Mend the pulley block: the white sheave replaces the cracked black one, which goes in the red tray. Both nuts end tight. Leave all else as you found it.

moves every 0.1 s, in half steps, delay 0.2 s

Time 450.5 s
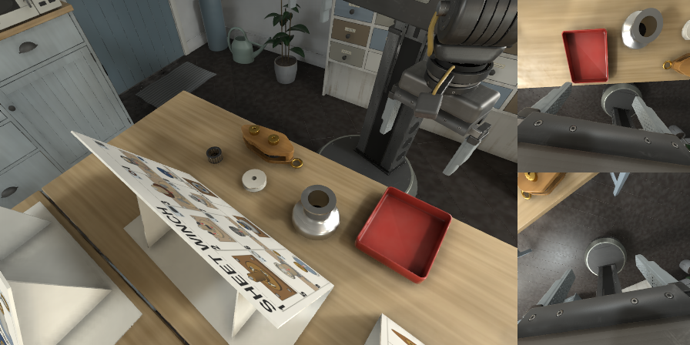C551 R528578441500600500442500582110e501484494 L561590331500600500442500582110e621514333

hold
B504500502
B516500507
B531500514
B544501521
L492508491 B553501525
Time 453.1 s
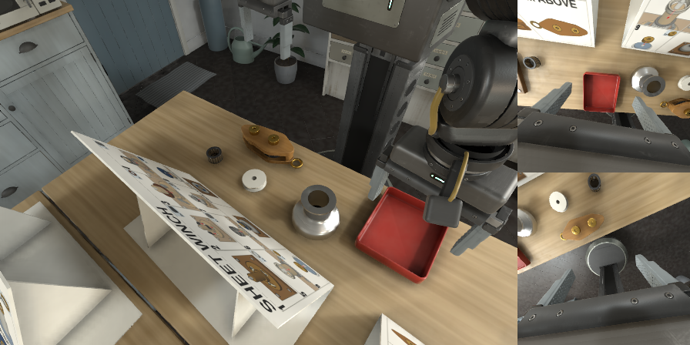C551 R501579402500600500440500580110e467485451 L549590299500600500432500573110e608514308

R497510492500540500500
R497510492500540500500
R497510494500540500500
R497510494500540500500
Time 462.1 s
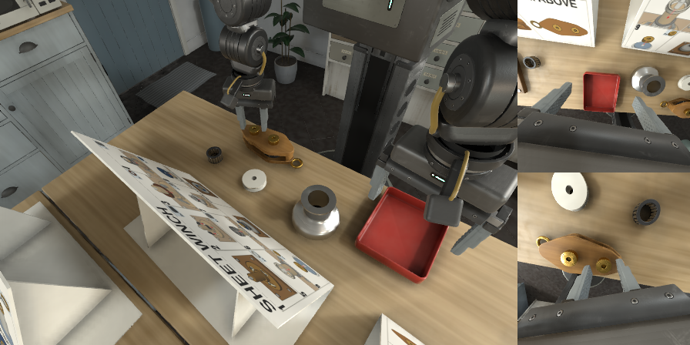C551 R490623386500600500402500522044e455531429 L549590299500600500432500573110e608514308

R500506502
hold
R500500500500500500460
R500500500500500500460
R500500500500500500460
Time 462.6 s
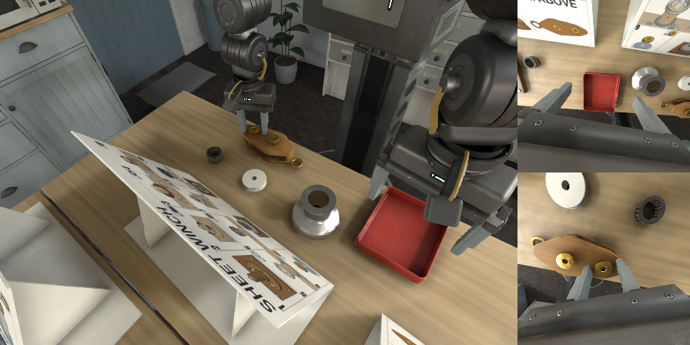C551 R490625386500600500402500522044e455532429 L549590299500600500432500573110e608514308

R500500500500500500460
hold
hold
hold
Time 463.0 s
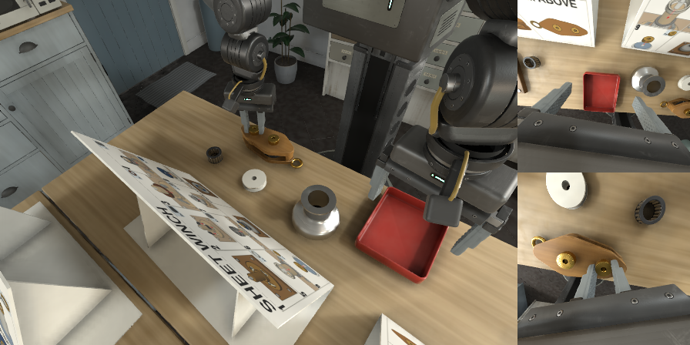C551 R490625386500600500402500522027e455532429 L549590299500600500432500573110e608514308

hold
R500498500500488500500
R500498500500474500500
R500498500500468500500e502490500
R500498500500468500500
R500498500500468500500
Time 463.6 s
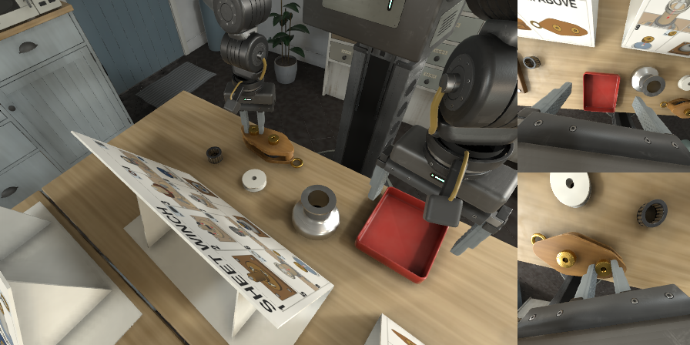C551 R490625386500600500401500511027e455531429 L549590299500600500432500573110e608514308

R500498500500470500500
R500500500500480500500
hold
hold
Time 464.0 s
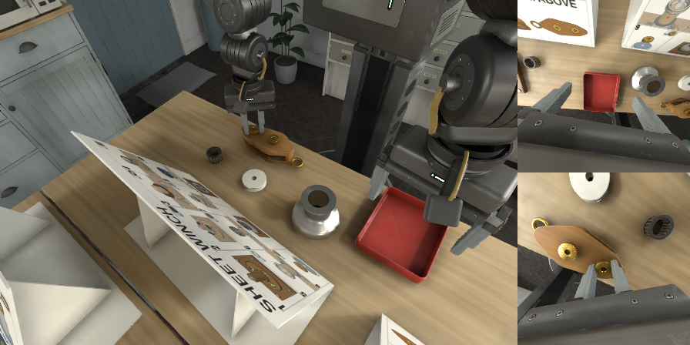C551 R490625386500600500401500489027e455530429 L549590299500600500432500573110e608514308

R500498500500462500500e504488499
R500498500500422500500
R500498500500402500500
R502498500500404500500e506482499
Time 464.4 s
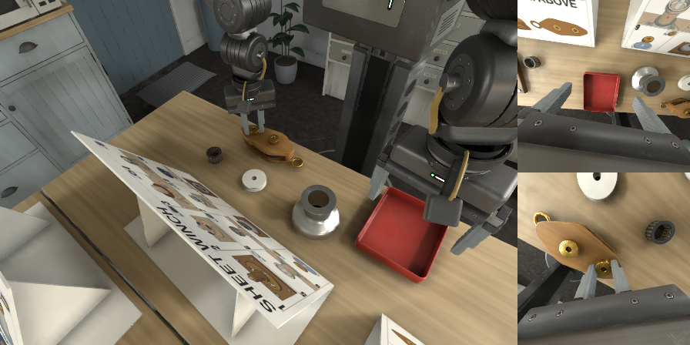C551 R490625386500600500405500470027e456529429 L549590299500600500432500573110e608514308

R502498500500404500500
R502498502500402500500e512478496
R500498502500402500500
R500498502500404500500
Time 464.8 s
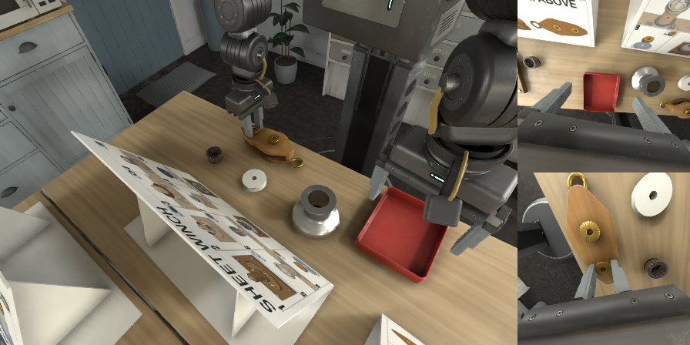C551 R490624386500600500439500421027e457526428 L549590299500600500432500573110e608514308

R500498500500402500500e512480496
R500500500500402500500
R500500500500402500500
R500500502500410500500
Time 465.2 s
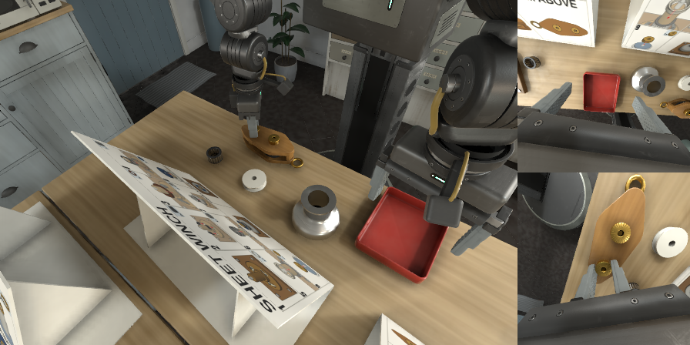C551 R490624386500600500513500401027e460521428 L549590299500600500432500573110e608514308

R500500502500442500500
R500500502500478500500
hold
hold
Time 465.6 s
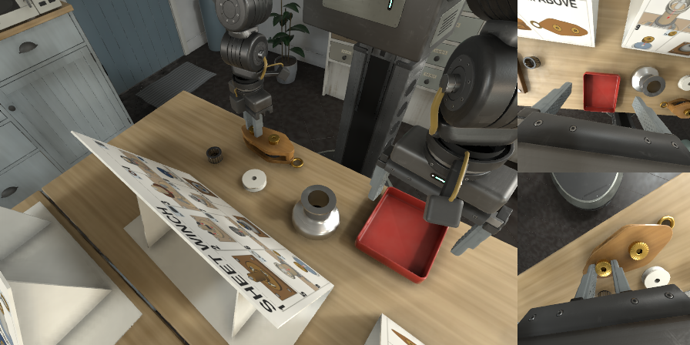C551 R490624385500600500560500420027e461520427 L549590298500600500432500573110e608514308

R500500502500456500500e512486496
R500500502500412500500
R500500502500392500500
R500500502500392500500
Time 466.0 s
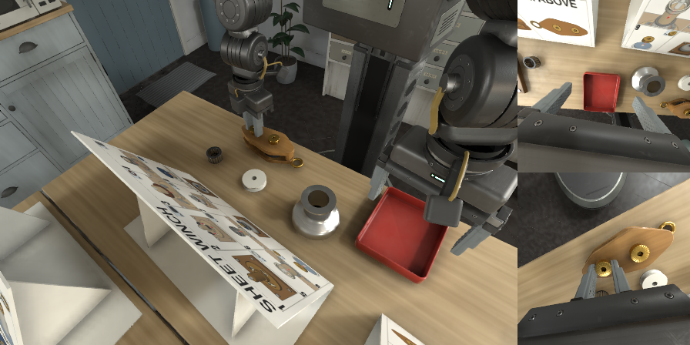C551 R490624386500600500569500428027e461518427 L549590299500600500432500573110e608514308

R500500502500390500500e519478493
R500500502500392500500e510488496
R498500502500390500500e500500500
R498500500500390500500
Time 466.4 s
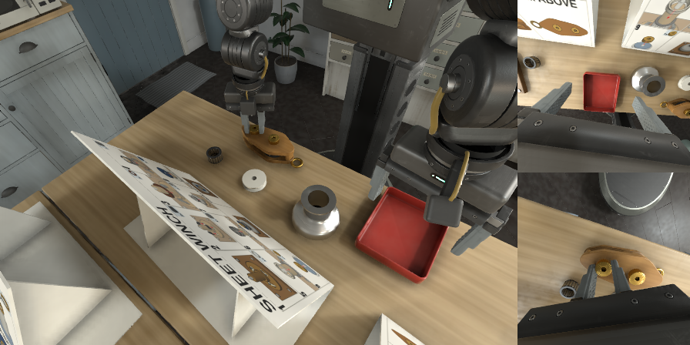C551 R490624386500600500600500497027e465514426 L549590299500600500432500573110e608514308

R498500500500390500500e500502500
R498500500500390500500
R498500500500392500500e502498500
R498500500500390500500e496504501
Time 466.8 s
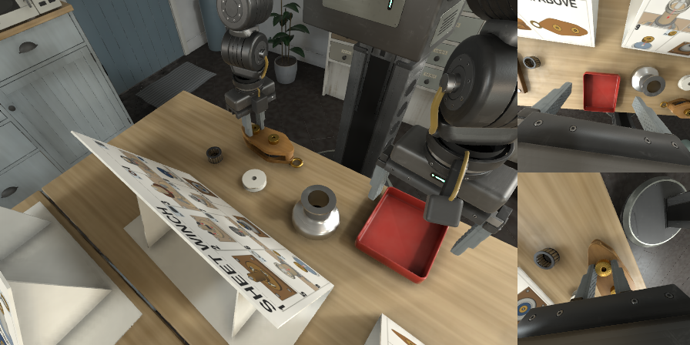C551 R490624386500600500566500575027e465514426 L549590299500600500432500573110e608514308

R498500500500390500500
R498500498500392500500
R498500498500390500500
R500500498500398500500
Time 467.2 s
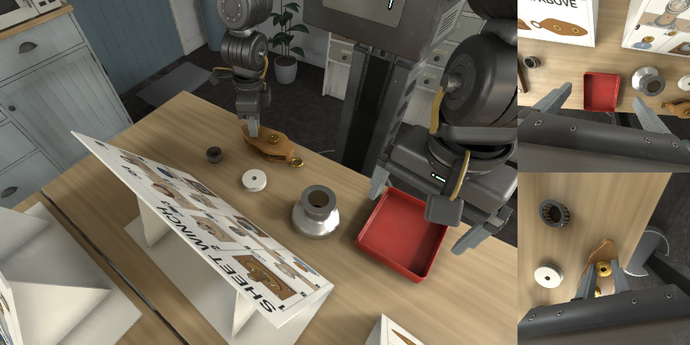C551 R490624386500600500504500600027e465514426 L549590299500600500432500573110e608514308

R500500498500436500500
R502500500500474500500
hold
hold
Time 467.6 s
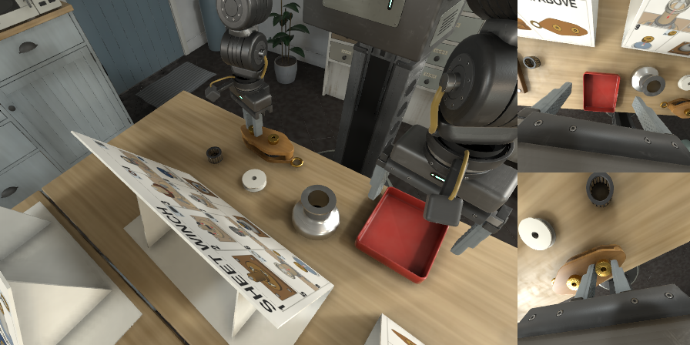C551 R490624386500600500440500580027e468511425 L549590299500600500432500573110e608514308

hold
R502498500
R500494500
hold
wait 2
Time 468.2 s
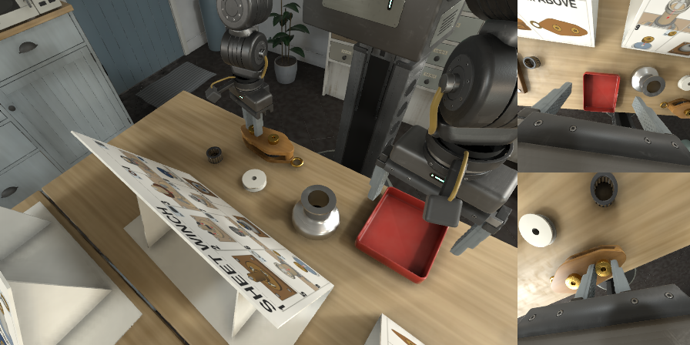C551 R490624386500600501440499580027e468511425 L549590299500600500432500573110e608514308

R502498500
R502500500498500498515
hold
R500498502500500500500
hold
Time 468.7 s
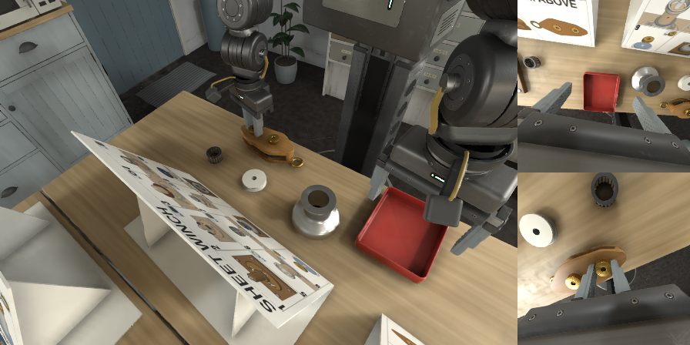C551 R490624386500600500440500580027e468511425 L549590299500600500432500573110e608514308

R500500502500506500500
R500502500500544500500
R500502500500586500500
R498500500500608500500e487516504
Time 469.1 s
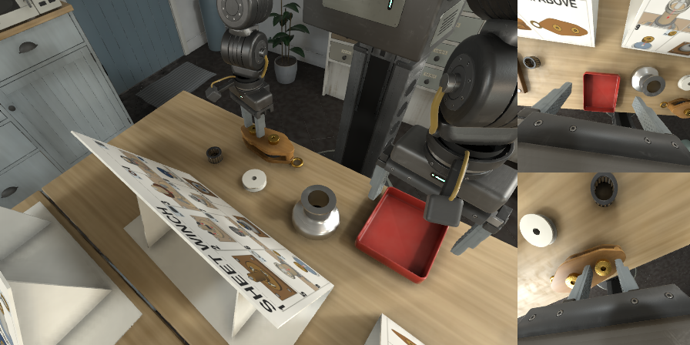C551 R490624386500600500444500583042e467512425 L549590299500600500432500573110e608514308

R498500500500612500500
R500500500500612500500
R500500500500612500500
R500500502500614500500
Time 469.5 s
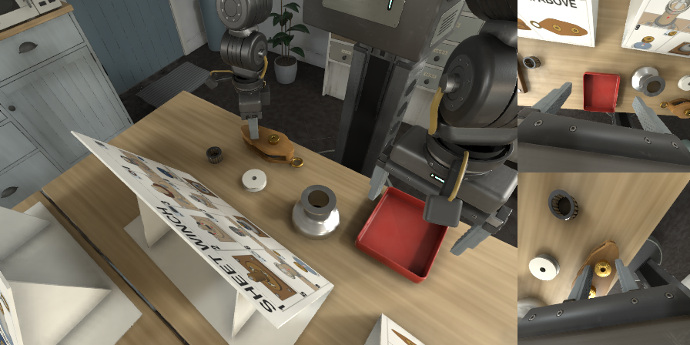C551 R490624386500600500515500599042e464515427 L549590299500600500432500573110e608514308

R500500502500614500500e488516504
R500500502500612500500
R500500500500612500500
R500500500500612500500
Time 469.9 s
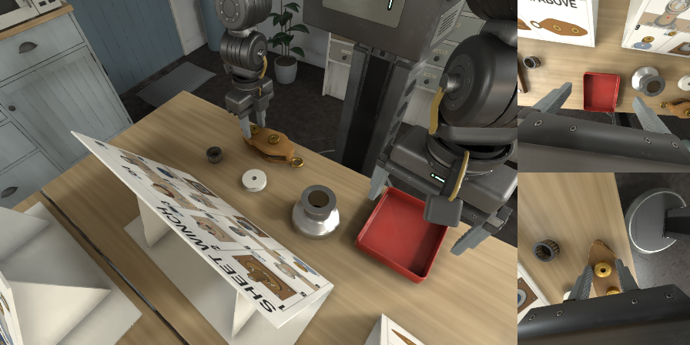C551 R490624386500600500583500556042e461519428 L549590299500600500432500573110e608514308

R500500500500614500500
R500500500500612500500e496516499
R500502500500610500500
R500500500500612500500
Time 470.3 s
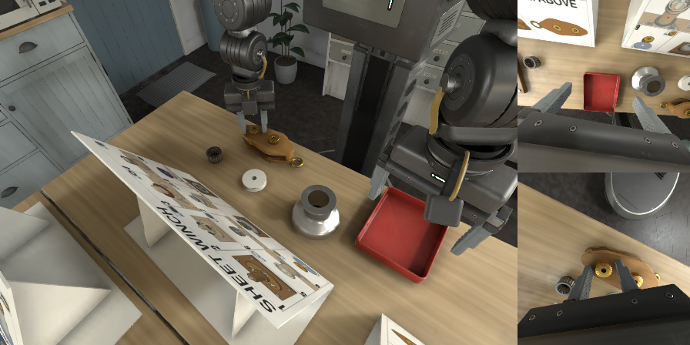C551 R490624386501600500599499489042e458523428 L549590299500600500432500573110e608514308

R500500502500612500500
R500498500500612500500
R500500500502612500500e498514498
R500500500502612500500
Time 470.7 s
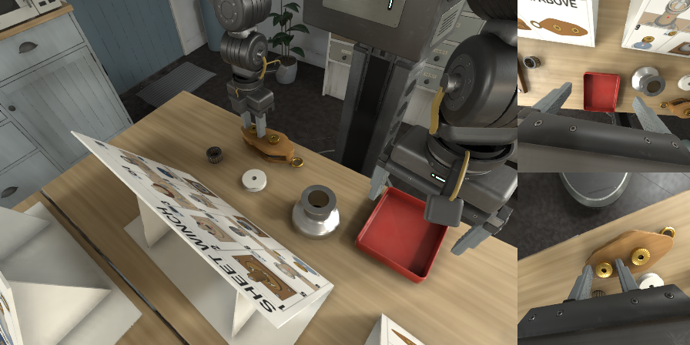C551 R490624386500600499561499421042e456527429 L549590299500600500432500573110e608514308

R502500500500612500500
R502500500500612500500e500500500
R500500502500614500500
R500498502500612500500e500500500
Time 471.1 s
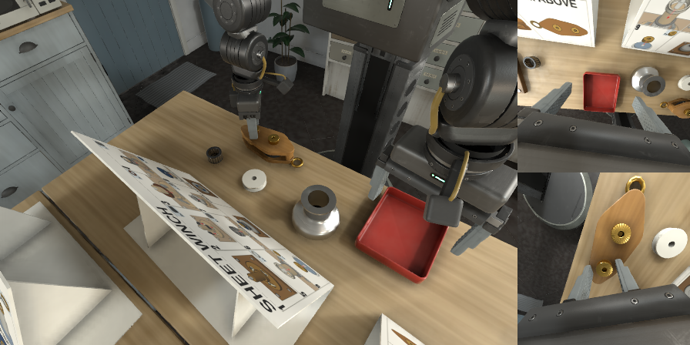C551 R490624386500600500475500403042e455531429 L549590299500600500432500573110e608514308

R502502502500612500500e504494497
R500500500500612500500
R500500500500614500500e498506500
R500500500500612500500
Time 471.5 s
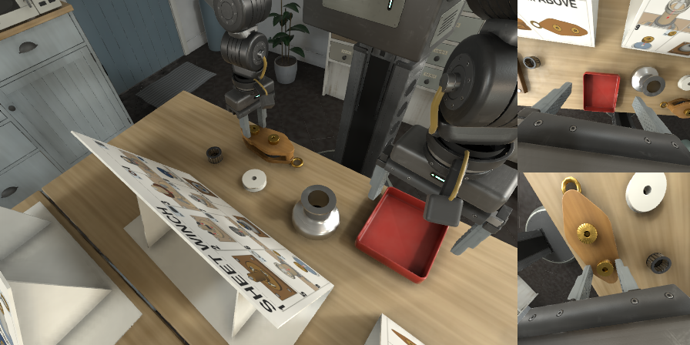C551 R490624386500600500413500451042e455530429 L549590299500600500432500573110e608514308

R500498500500606500500e498506500
R500500500500568500500
R498500500500528500500
R500500500
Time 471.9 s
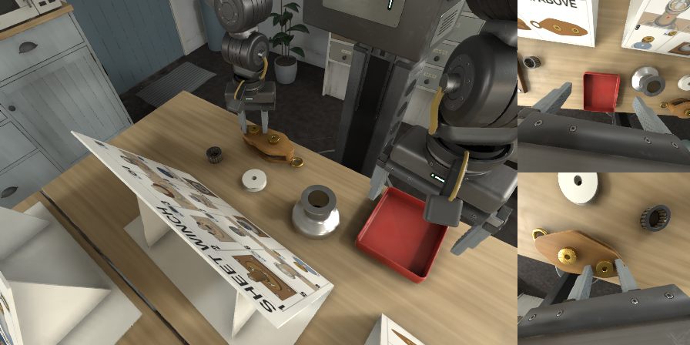C551 R490624386500600500403500524042e455532429 L549590299500600500432500573110e608514308

R500500500500500500460
R500500500500498500460
R500500500500498500460
R500500500500500498472
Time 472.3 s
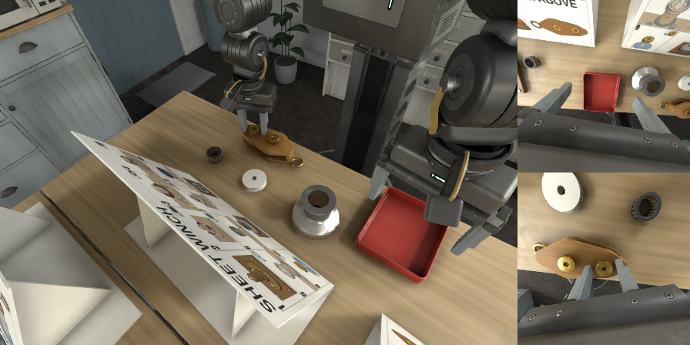C551 R490624386500600500404500529042e455532429 L549590299500600500432500573110e608514308

hold
R500500502500500500500
hold
hold
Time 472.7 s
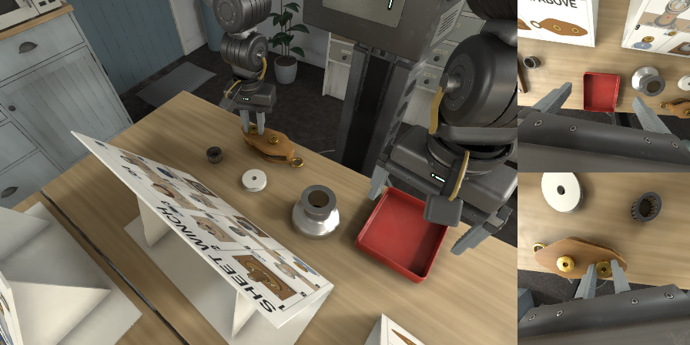C551 R490624386500600500404500529027e455532429 L549590299500600500432500573110e608514308

R500498500500454500500e504486499
R500498500500408500500
R500500500500388500500
R502500500500386500500e510478496
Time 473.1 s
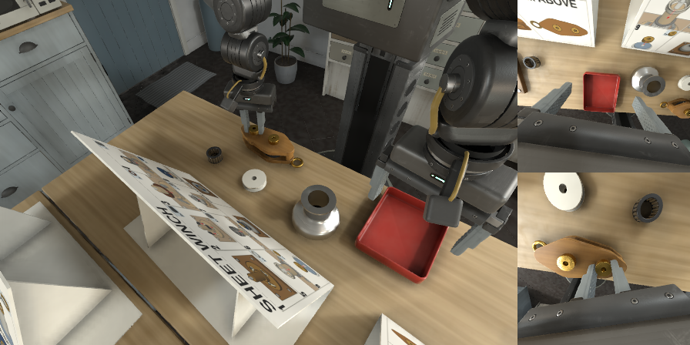C551 R490624386500600500400500508027e455530429 L549590299500600500432500573110e608514308

R502500500500384500500
R502500500500386500500
R502500502500386500500e512478496
R500500502500384500500
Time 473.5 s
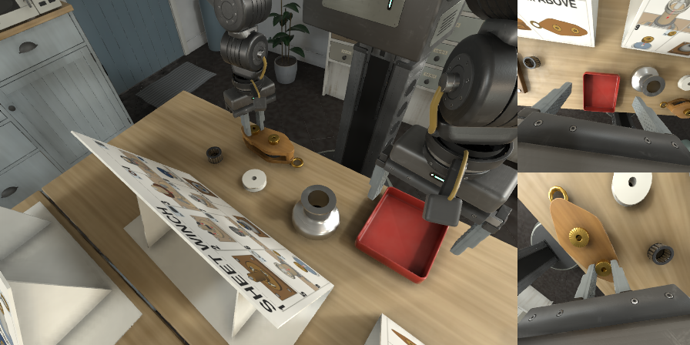C551 R490624386500600500426500433027e457526429 L549590299500600500432500573110e608514308

R502500502500384500500
R502500502500386500500e513478496
R500500502500386500500
R500500502500384500500
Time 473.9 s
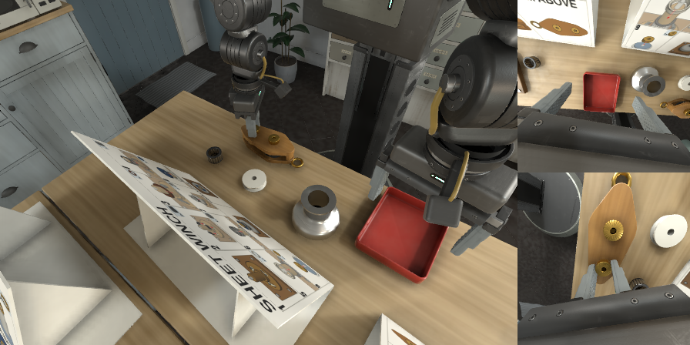C551 R490624386500600500499500400027e459521428 L549590299500600500432500573110e608514308

R500500502500384502500
R500500502500386500500e519476493
R500500502500386500500
R500500502500384500500
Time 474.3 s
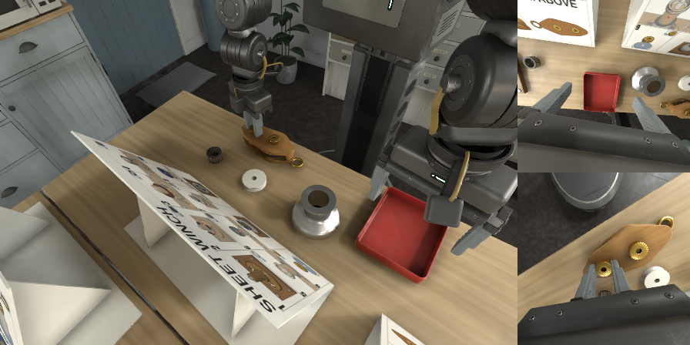C551 R490624386500600500572500431027e462517427 L549590299500600500432500573110e608514308

R500500502500384500500
R500500502500386500500
R498500502500384500500e504496499
R498500502500386500500
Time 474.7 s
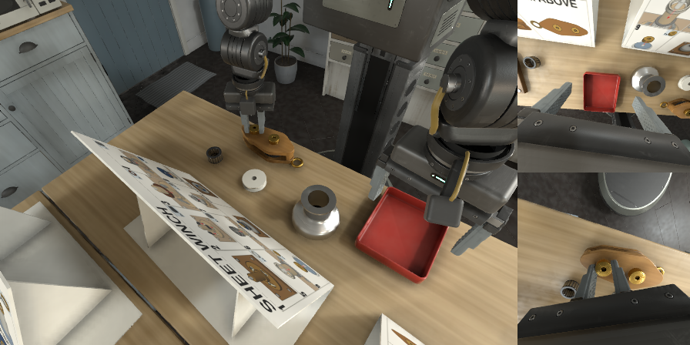C551 R490624386500600500600500506027e465513426 L549590299500600500432500573110e608514308

R498500500500386500500e492506503
R498500500500384500500
R498500500500386500500e498502500
R498500500500386500500
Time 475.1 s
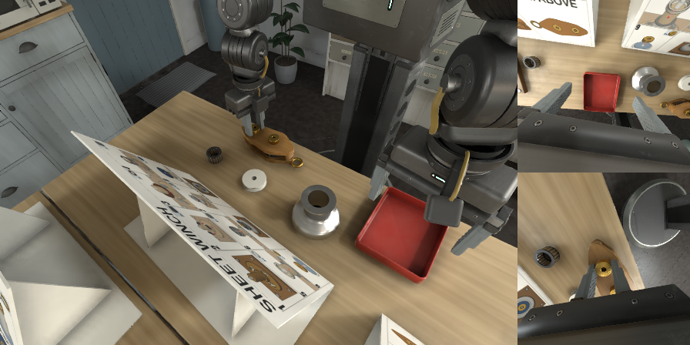C551 R490624386500600500563500577027e465514426 L549590299500600500432500573110e608514308

R498500500500386500500
R498502500500384500500
R500502500500384500500
R500502500500392500500
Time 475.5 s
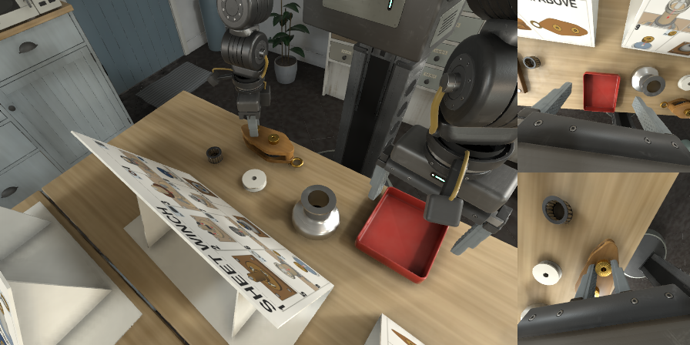C551 R490624386500600500487500599027e467512426 L549590299500600500432500573110e608514308

R500502500500430500500
hold
hold
hold
